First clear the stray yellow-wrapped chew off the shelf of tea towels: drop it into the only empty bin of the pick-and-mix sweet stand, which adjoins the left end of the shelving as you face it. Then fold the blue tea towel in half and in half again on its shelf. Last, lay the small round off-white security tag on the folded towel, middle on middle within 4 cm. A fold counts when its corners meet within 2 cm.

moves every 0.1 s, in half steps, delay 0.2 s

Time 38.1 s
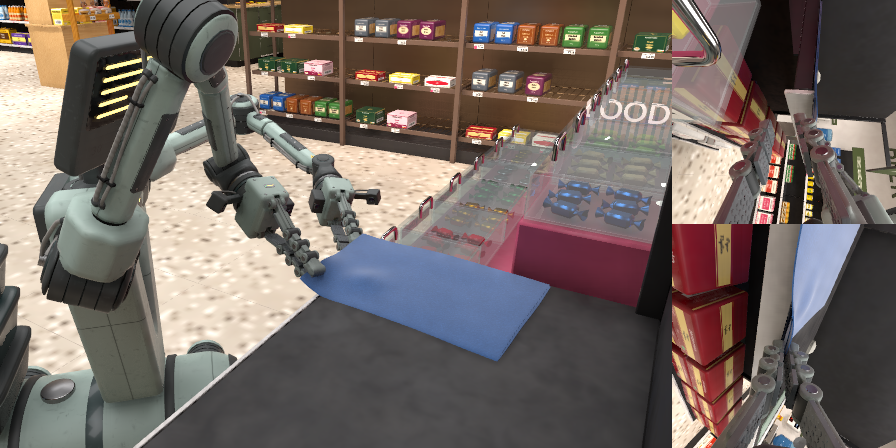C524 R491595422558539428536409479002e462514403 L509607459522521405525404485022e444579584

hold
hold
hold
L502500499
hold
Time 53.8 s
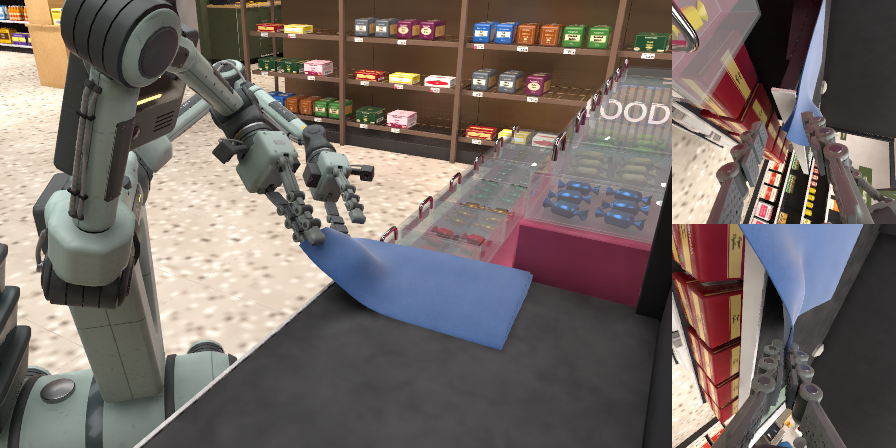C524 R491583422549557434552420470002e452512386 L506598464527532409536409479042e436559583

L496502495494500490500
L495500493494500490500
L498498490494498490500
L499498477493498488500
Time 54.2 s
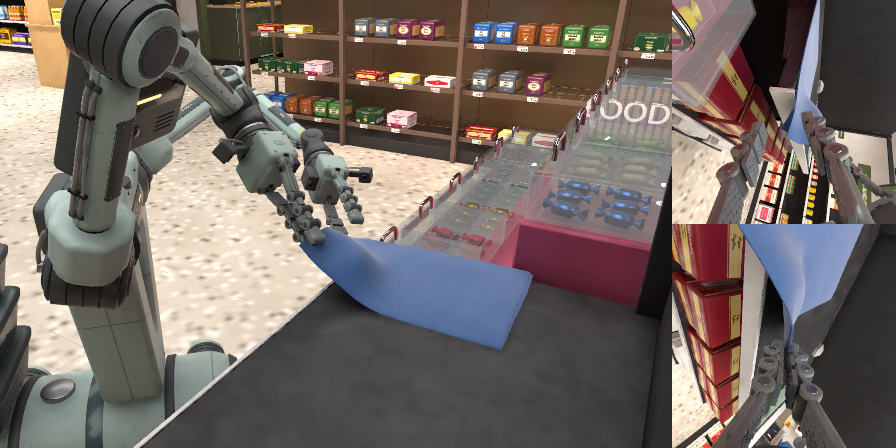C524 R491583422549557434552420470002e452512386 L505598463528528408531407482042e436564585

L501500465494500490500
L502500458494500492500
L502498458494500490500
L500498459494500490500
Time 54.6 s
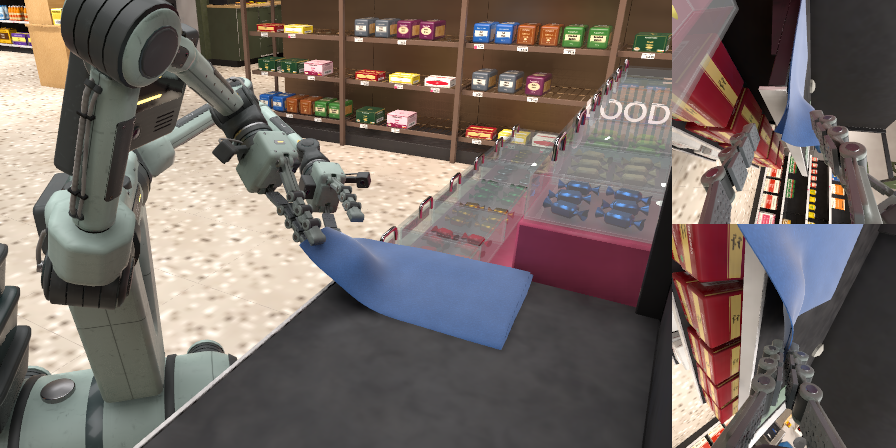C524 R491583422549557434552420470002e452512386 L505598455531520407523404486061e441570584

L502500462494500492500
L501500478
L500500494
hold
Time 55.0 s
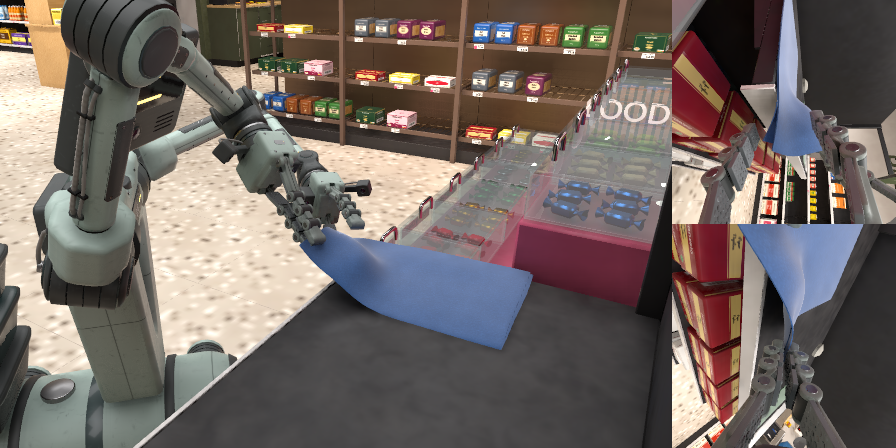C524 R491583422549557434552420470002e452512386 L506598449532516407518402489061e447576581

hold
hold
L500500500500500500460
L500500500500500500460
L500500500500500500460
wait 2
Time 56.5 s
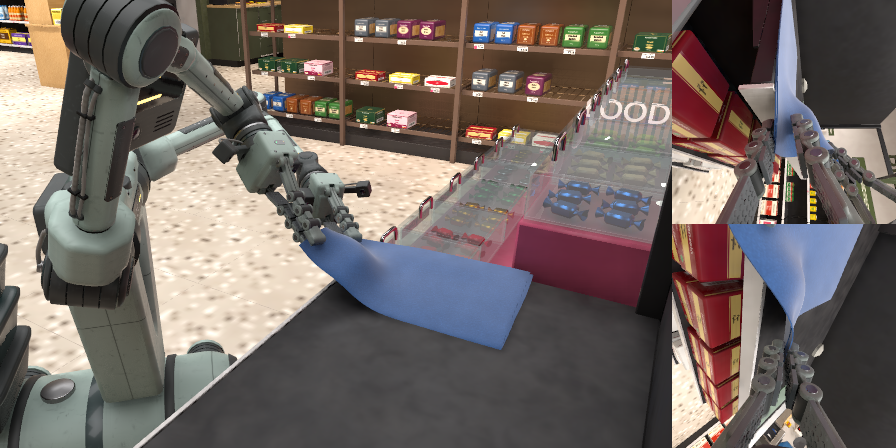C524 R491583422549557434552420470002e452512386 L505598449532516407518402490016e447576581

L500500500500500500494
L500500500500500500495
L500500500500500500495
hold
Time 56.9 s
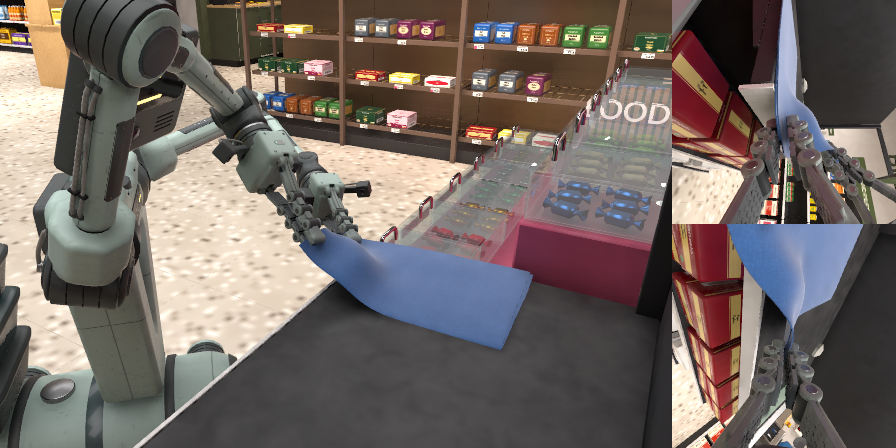C524 R491583422549557434552420470003e452512386 L505598449532516407518402490004e447576581

hold
hold
hold
L501502502500500500490
hold
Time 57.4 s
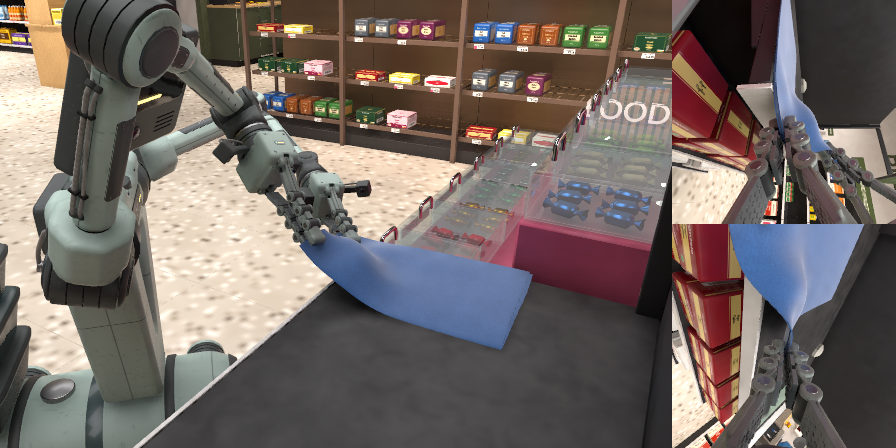C524 R491583422549557434553420470003e452512386 L505598449532515407518402490003e447576581

hold
hold
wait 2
R497498503 L500484506507502512500
R492494508501500502500 L502462514514502522500
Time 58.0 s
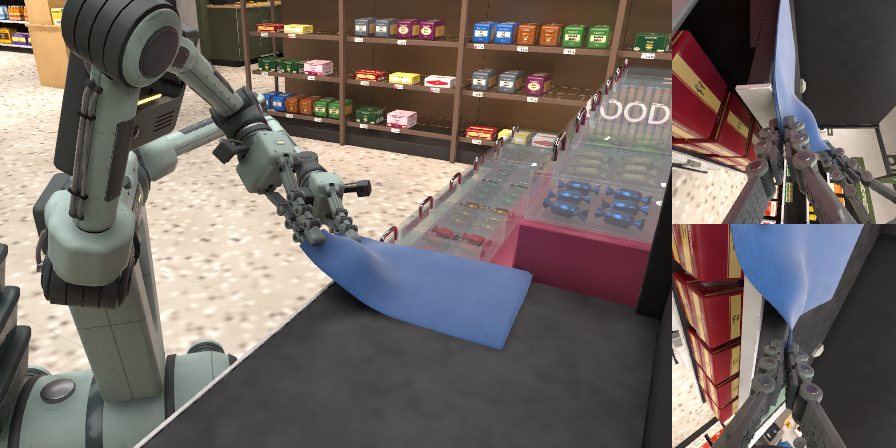C524 R491583422549557434553420470003e452512386 L505597449532515407517402490002e447577581

R486492512503500503500 L502450521517502525500
R482490519504500505500 L501448523518502527500
R479486528502500506500 L501450532517502530500
R474484537502500506500 L495454539514502529500
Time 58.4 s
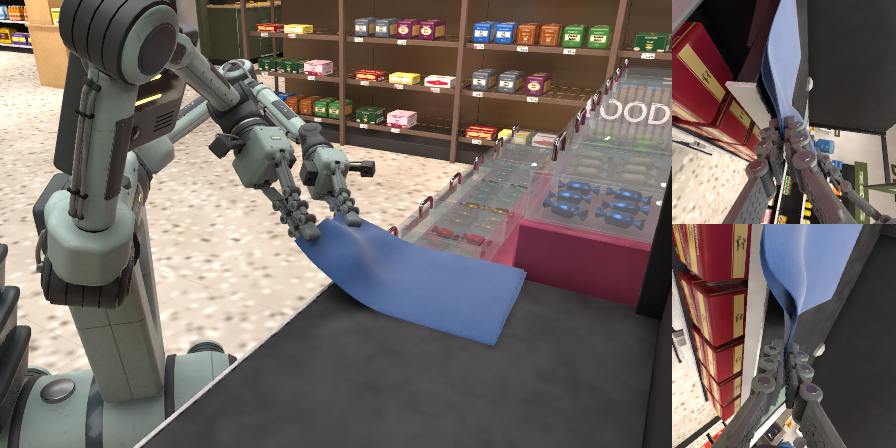C524 R489581425548559434554422469002e451511387 L506588453526531408535409479002e441551576

R470480543506500508500 L484460546513504527500e449430478
R471474545507500512500 L478466546513504525500
R484464535508500514500 L484464535514502522500
R501458519509500516500e501500491 L499462522514500522500
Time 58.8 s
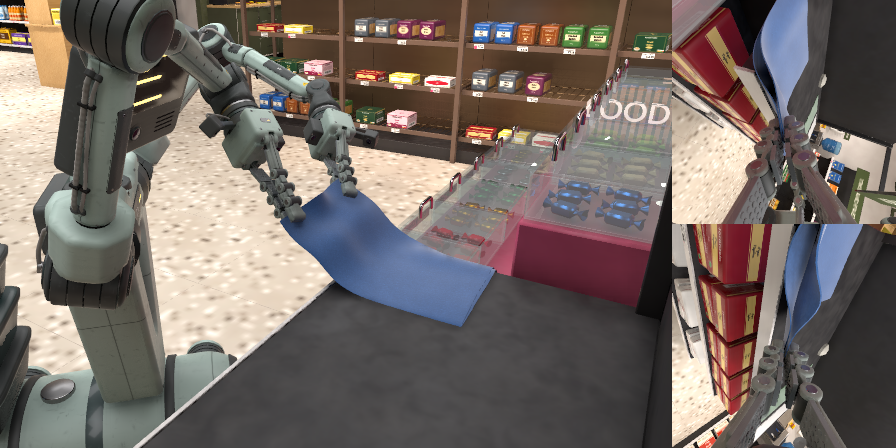C524 R483576434544564437559426466002e449510392 L503579462516544412552420470002e430536572

R524462494510502518500 L521464498513500521500
R540466477509502516500 L538470477511500515500
R551474466508500514500 L547478467509500511500
R551480461506500510500 L548482465506498510500
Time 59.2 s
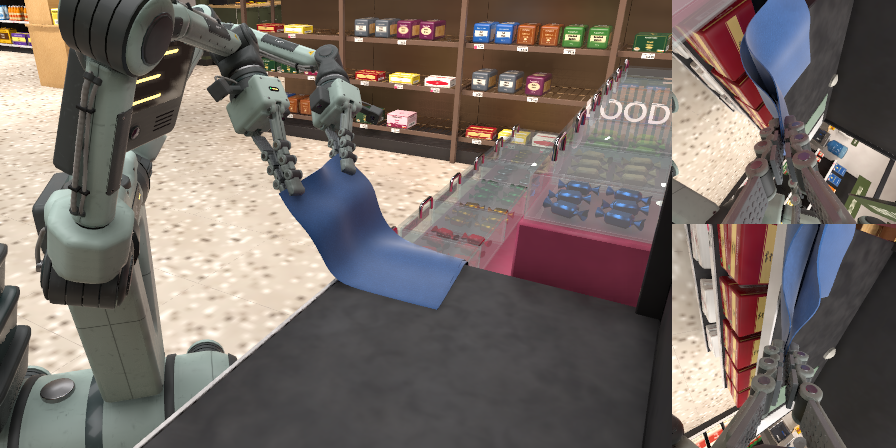C524 R488567433534574442568438460002e451512387 L507570462508555417564433462002e431527562

R551486461506500508500 L548486465506498508500
R552492463505500511500 L550492464506498508500
R554498464505500511500e518522471 L551500466506498508500
R554506464506500510500e515522474 L551506466506498508500
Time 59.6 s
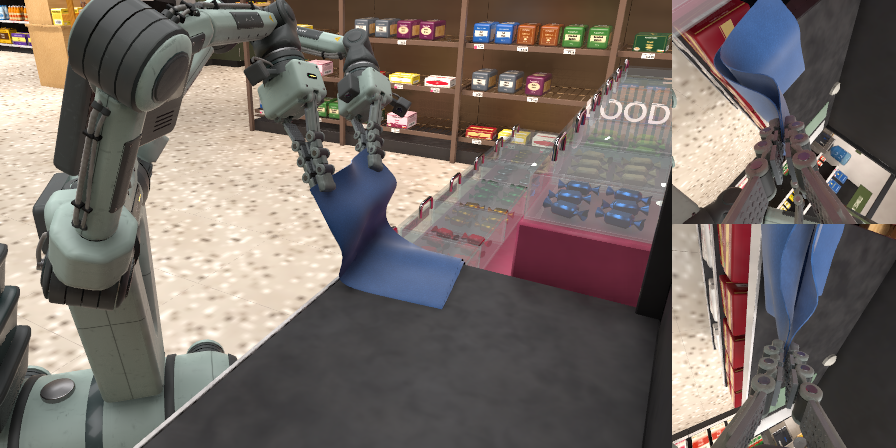C524 R500564425527580446573447457002e457518378 L518568454504559420569440459002e441526549

R554510464506498510500 L549512467508498510500
R553516465506498510500 L550516468508498510500e552528448
R546518470506500508500 L543516473506498508500
R536514478503500507500 L533514482503498507500
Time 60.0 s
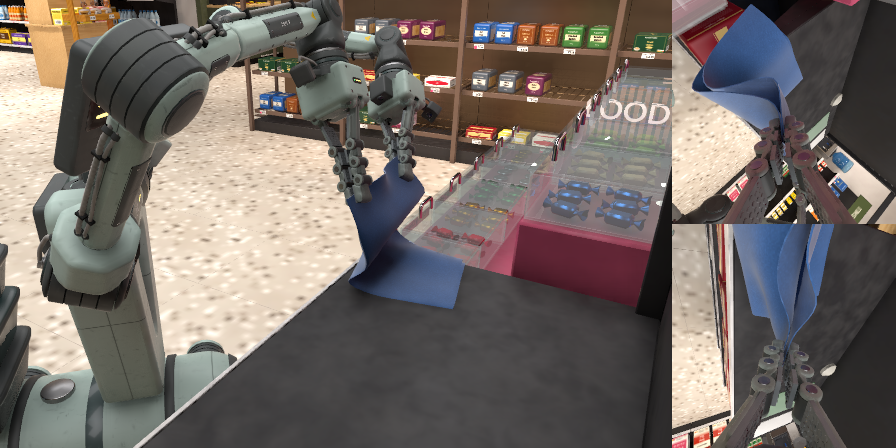C524 R511567417520585451577455455002e461523372 L529570447500564423573448456002e452530535

R521508487502500504500 L520508490
hold
hold
hold
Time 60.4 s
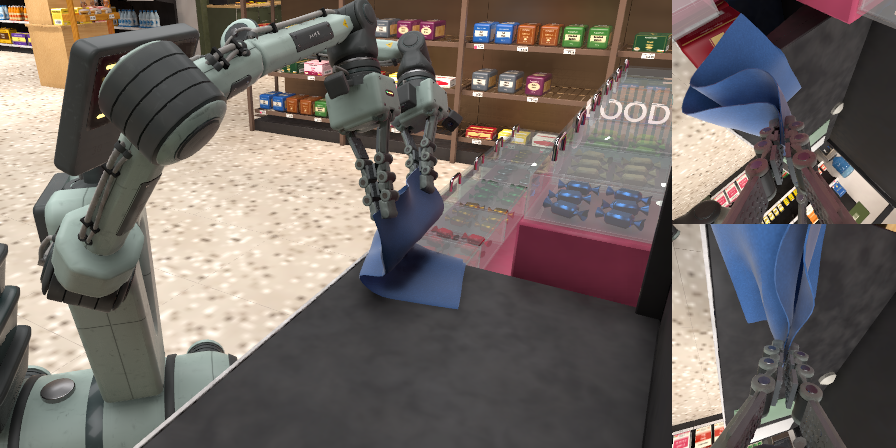C524 R515569415518586452578458454002e464526370 L532572445499565424575450456002e457533530

L500500500502500499500
hold
hold
hold
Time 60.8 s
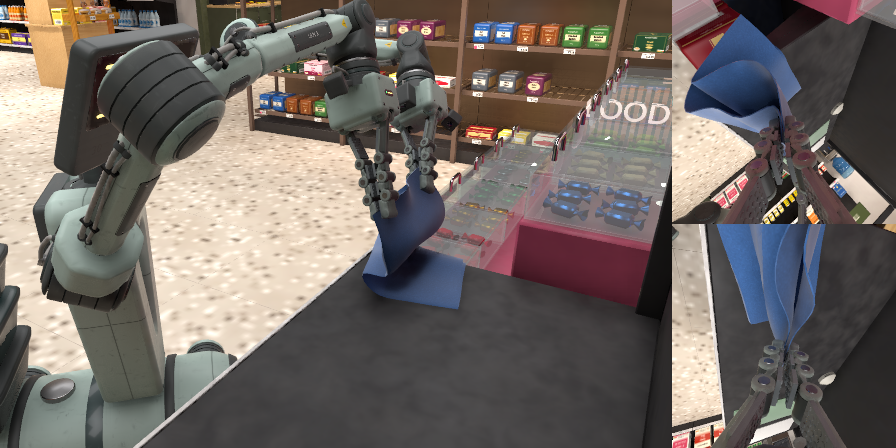C524 R515569415518586452578458454002e464526370 L532572445499565424574450456002e457533530

hold
hold
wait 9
R502484499494500490500 L504484498494500492500
R501468497487500479500 L506468498489500483500
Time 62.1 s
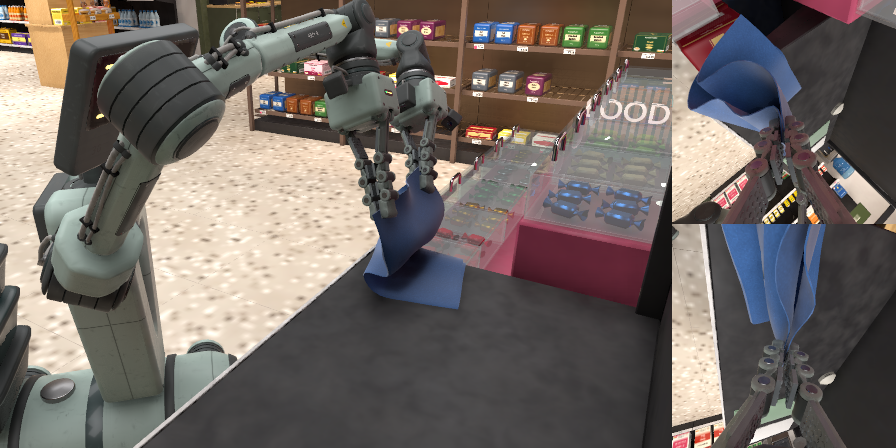C524 R515569415518586452578458454002e464526370 L532572445499565424574450456002e457533530

R499458498482500473500 L504458498486500478500
R502456495481500471500e471476514 L507456495485500476500
R506454493481500471500e471476514 L510452492485500474500
R508452492482500468500e474480511 L511450491485500474500
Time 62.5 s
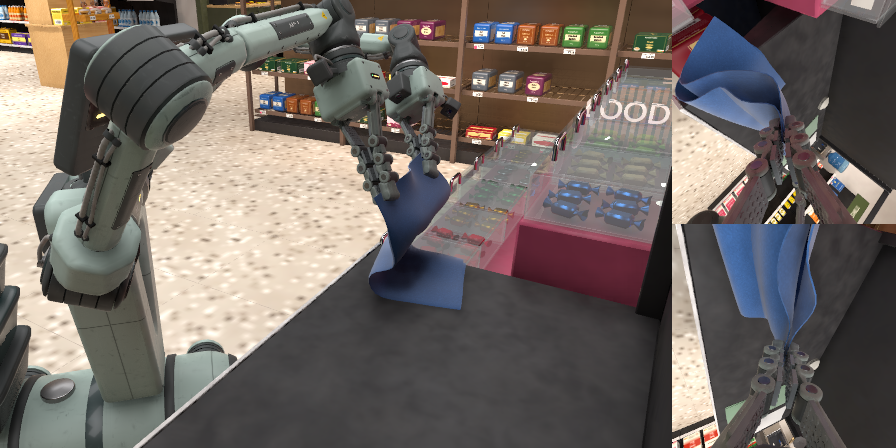C524 R516559414536573441567436462002e459522373 L534562444510556418564433462002e454532536

R509450490482500468500e476482510 L512448488484498472500
R512450486481500471500e476484510 L515448485484500472500
R514450486481500471500 L517448484482500473500
R514450486481500469500 L518448486482500473500
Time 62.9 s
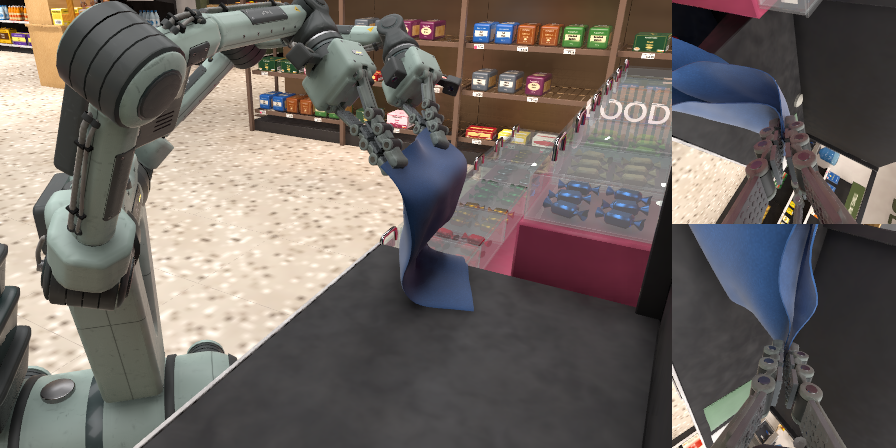C524 R518548412550554433550418472002e454518375 L537551441520543412548417471002e453532540

R515446485481500469500 L519444483482500473500
R517442484483500470500 L523438482482500473500
R517448484485502474500 L523446482485500474500
R514460488486500478500e484490504 L518456486486498478500
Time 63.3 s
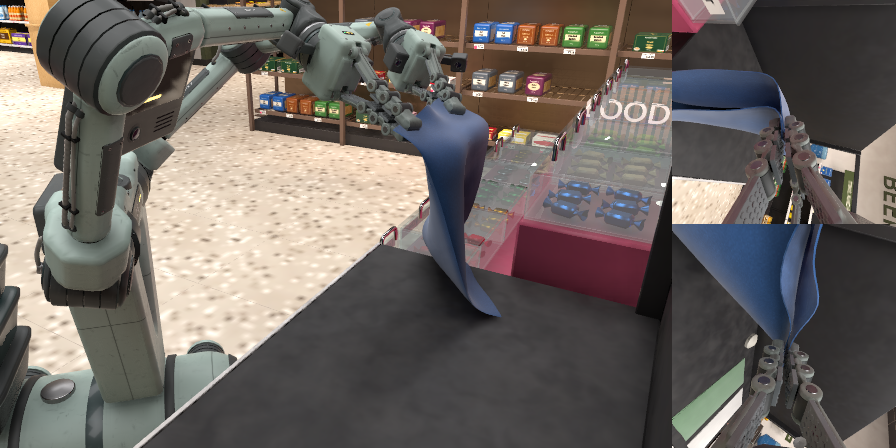C524 R522536408560533427531406483002e450516375 L541538437527526407530406482002e455535541

R507476495492500486500 L510476494490498487500
hold
hold
hold
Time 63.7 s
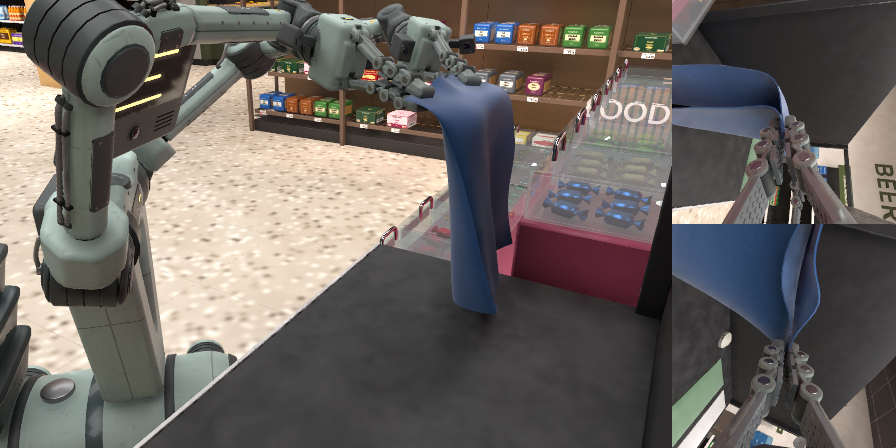C524 R523532407562524426523403487002e448514376 L543534436529519406522403487002e457537542

hold
hold
hold
hold
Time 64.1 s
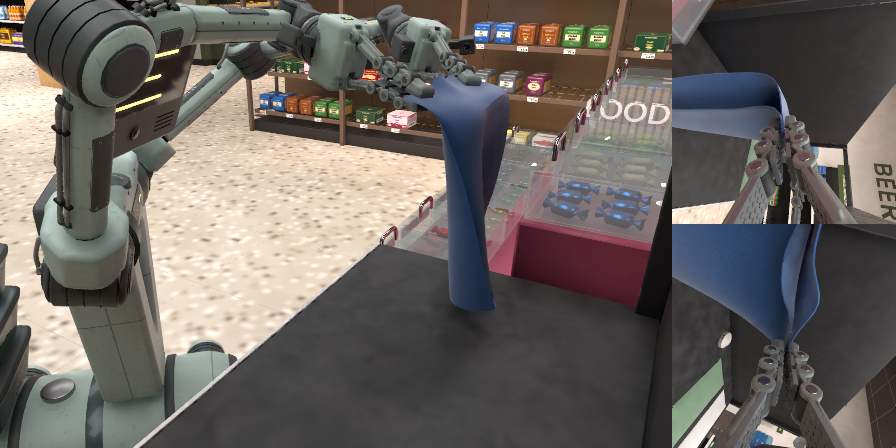C524 R523532407562525426523403487003e448514376 L543534436529519406522403487002e457537542

hold
hold
hold
hold
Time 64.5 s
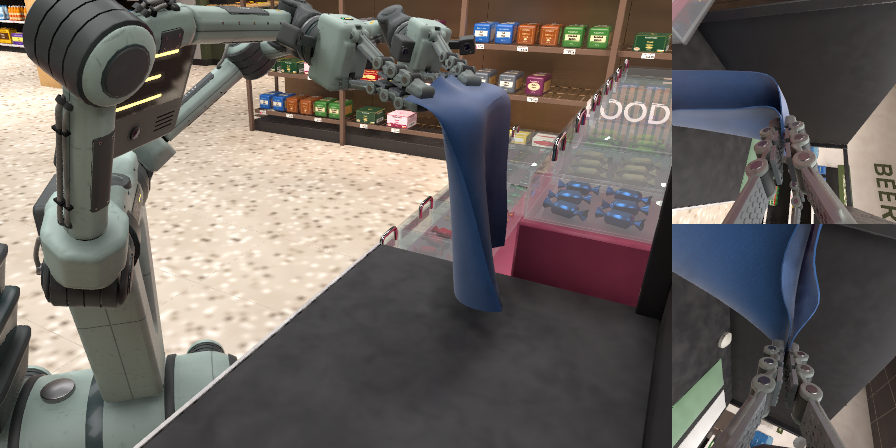C524 R523532407562525426523404487003e448514376 L543534436529519406522403487002e457537542

hold
hold
hold
hold
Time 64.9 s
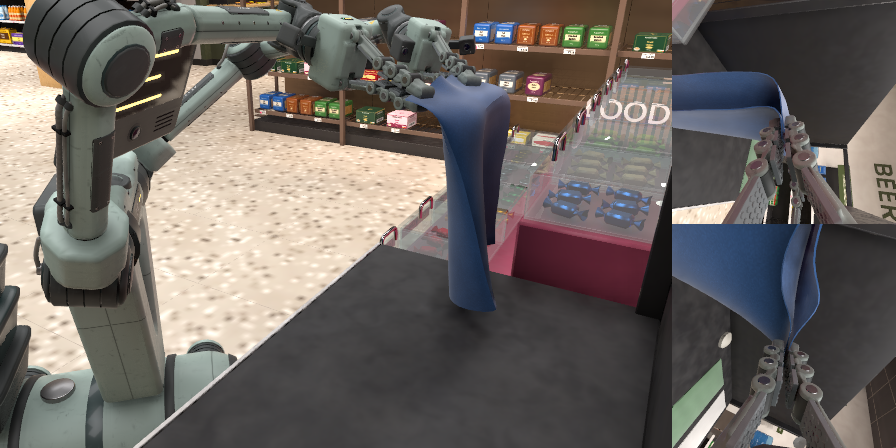C524 R523532407562525426523404487003e448514376 L543534436529519406522403487002e457537542

hold
hold
hold
hold
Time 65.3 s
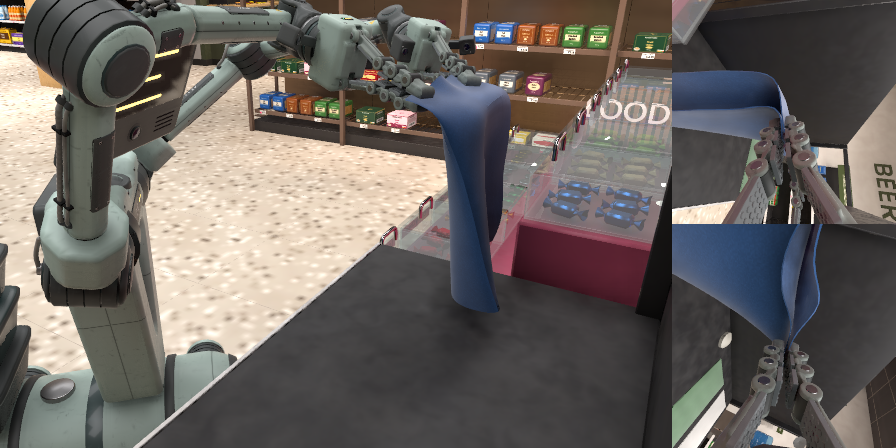C524 R523532407562525426523404487003e448514376 L543534436529519406522403487002e457537542

hold
hold
hold
hold
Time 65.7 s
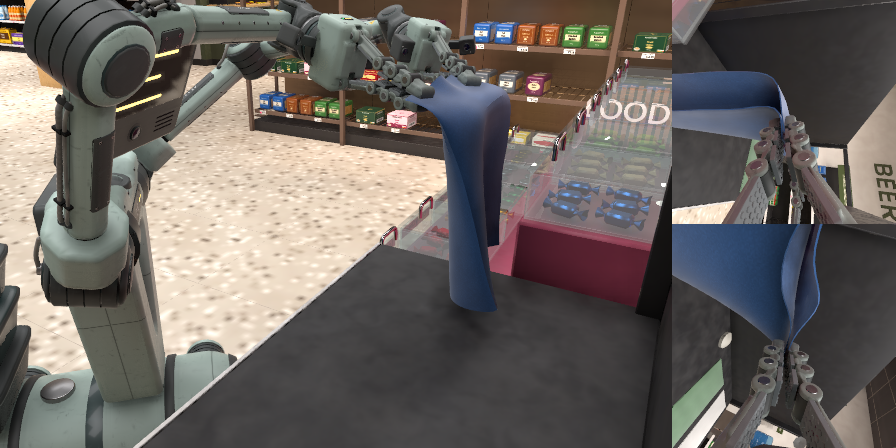C524 R523532407562525426523404487003e448514376 L543534436529519406522403487002e457537542

hold
hold
hold
hold
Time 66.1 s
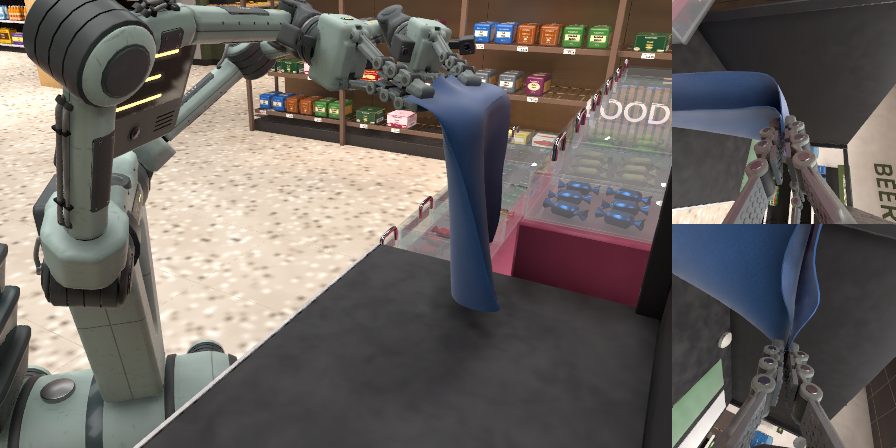C524 R523532407562525426523404487003e448514376 L543534436529519406522403487002e457537542

hold
hold
hold
hold
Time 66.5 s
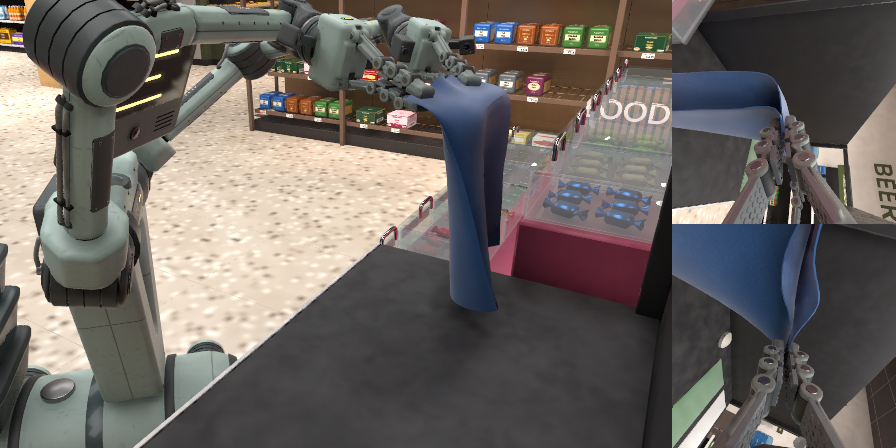C524 R523532407562525426523404487003e448514376 L543534436529519406522403487002e457537542

hold
hold
hold
hold
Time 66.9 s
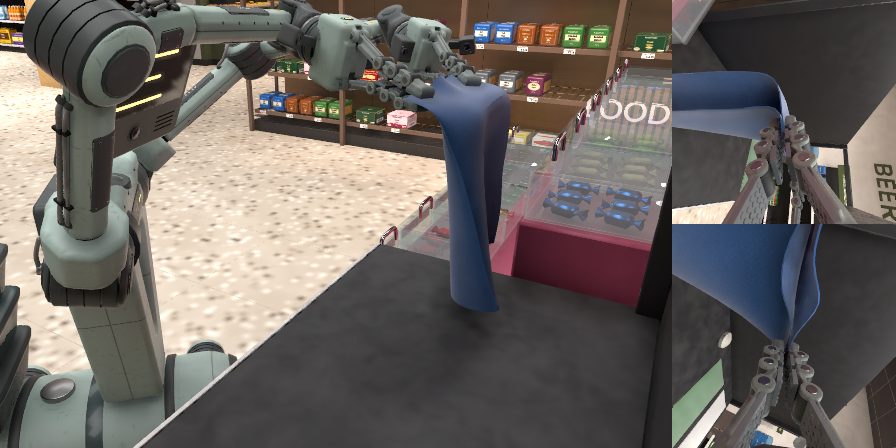C524 R523532407562525426523404487003e448514376 L543534436529519406522403487002e457537542

hold
hold
R503492497496500495500 L502490499501500502500
R504484494494500490500 L505480496
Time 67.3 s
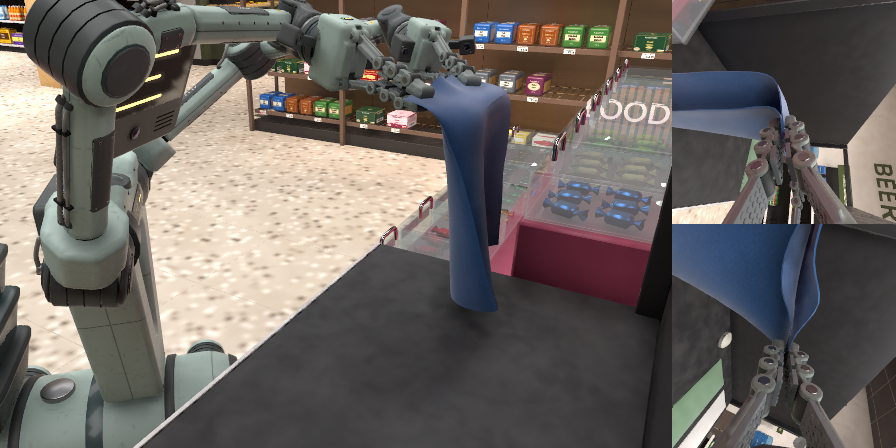C524 R523532407562525426523404487003e448514376 L543534436529519406522403487002e457537542

R510482492494500490500 L510478492503500503500
R513486490494500492500e510508492 L514484488504500505500
R516494487e518514486 L521490487504500505500
R520498485498500496500e518514486 L522496486502498506500
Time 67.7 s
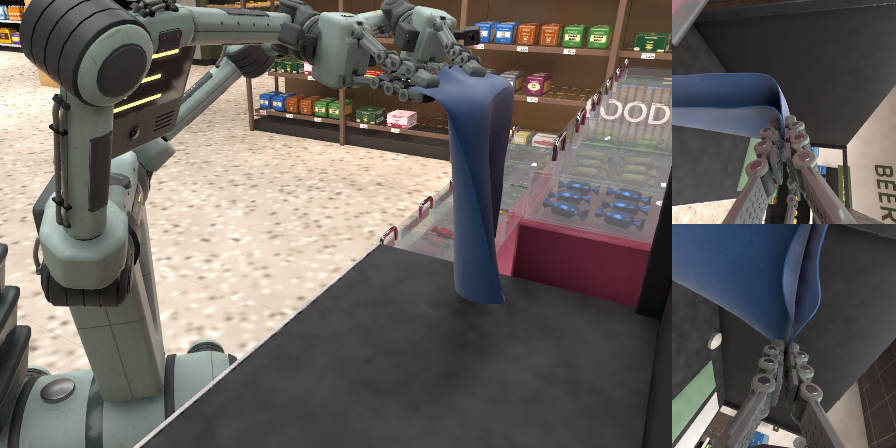C524 R525529405564517425516402492003e448515375 L546530434528523407526405484002e458536536

R518498486498500494500e513510490 L521498487502498506500
R515500489 L517498489502500504500
R510502494 L510500494501500502500
hold
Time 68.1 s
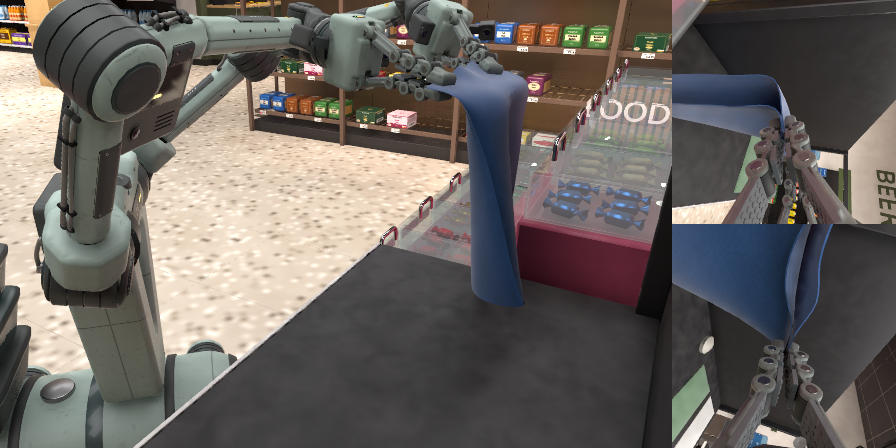C524 R529528403564515425514401492003e451517373 L549529431527525407529406483002e461536527

hold
hold
hold
hold
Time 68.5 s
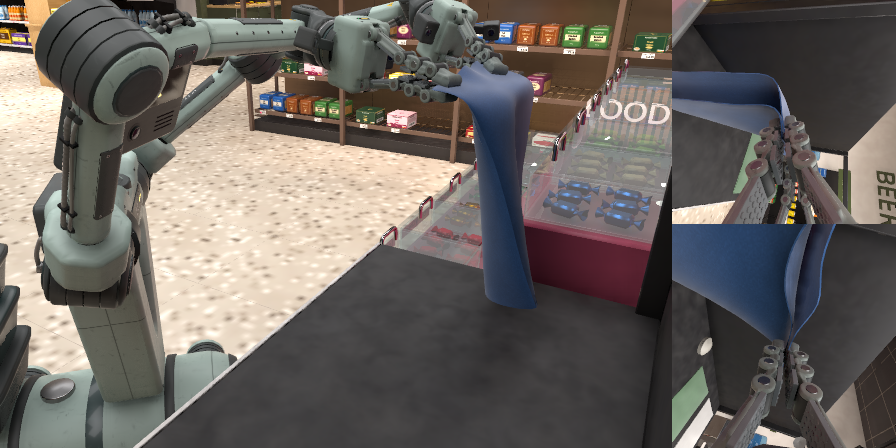C524 R529529403564515425514401493003e451517373 L550530431527525407529406483002e461537527

hold
hold
hold
hold
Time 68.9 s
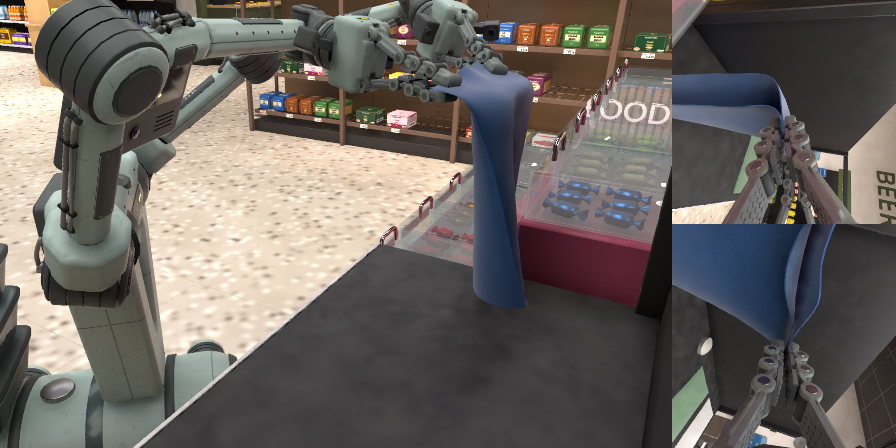C524 R529529403564515425514401492003e451517373 L550530431527525407529406483002e461537527

hold
hold
hold
hold
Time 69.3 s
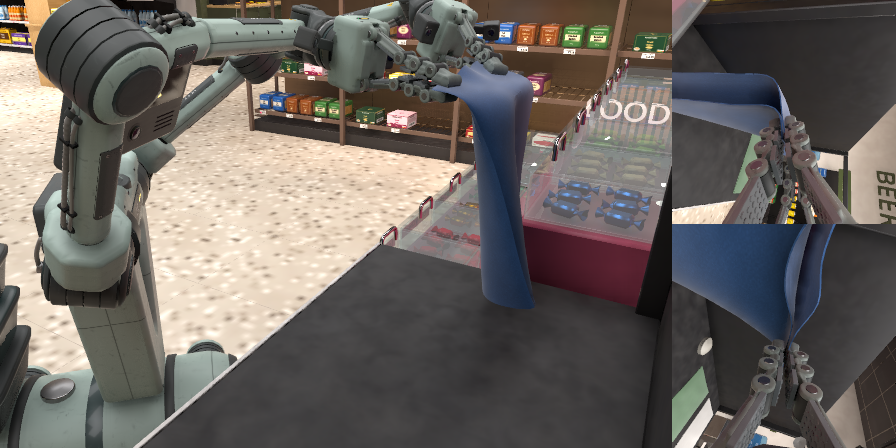C524 R529529403564515425514401492003e451517373 L550530431527525407529406483002e461537527

hold
hold
hold
hold
